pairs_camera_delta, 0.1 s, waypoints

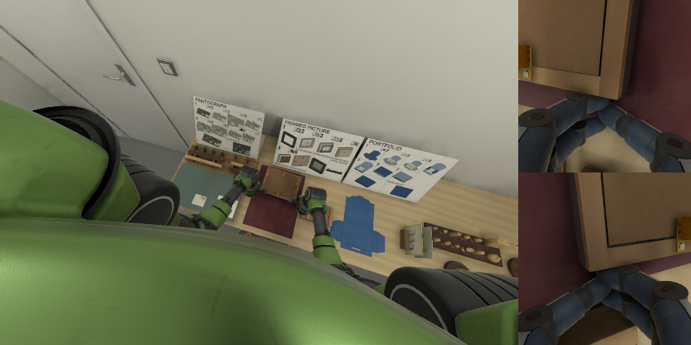R 224 168 1008, -1 -1 100, 31 -95 0, 0, tips 0 -3 143, 12 2 146, -12 3 145. L -12 94 1039, 25 8 96, -30 95 0, 0, tips 0 4 144, 12 -5 146, -12 -4 146. Base. Camera 1017, 0 -39 -92

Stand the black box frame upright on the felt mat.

R: position x=-2 y=-1 z=+1 grip=+1 thumb thumb_x=+0 thumb_y=-1 thumb_z=+1 index index_x=+0 index_y=+1 index_z=+0 middle middle_x=+0 middle_y=+1 middle_z=+1 | L: position x=+2 y=+0 z=+0 rotation rx=+0.5 ry=-0.4 rz=+0.1 thumb thumb_x=+0 thumb_y=-1 thumb_z=+0 index index_x=+0 index_y=+1 index_z=+0 middle middle_x=+0 middle_y=+1 middle_z=+0 | base forward=+0 left=+0 turn_left=+0.0
